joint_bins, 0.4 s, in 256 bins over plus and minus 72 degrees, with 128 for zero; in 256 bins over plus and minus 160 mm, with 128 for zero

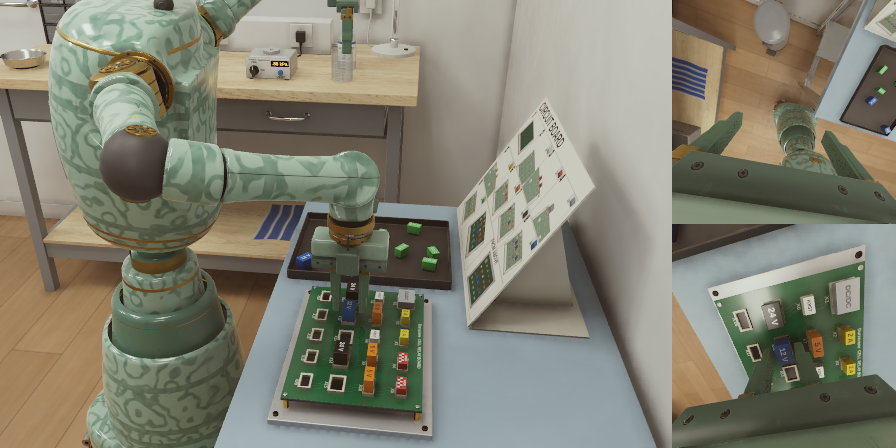R joints 109 74 -112 102 -118 93 -85, 450 -436 63, 0 -1 -100, 100 -9 0, 29. L joints 135 46 -98 107 162 -124 105, 428 210 318, 0 0 -100, 0 -100 0, 110. Torso joints 298. Base. Camera 460 -1265 654, -3 88 -48, 100 4 0

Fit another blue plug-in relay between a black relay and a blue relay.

129 128 128 128 128 130 127 78 128 128 128 128 128 128 128 255 128 128 128 128
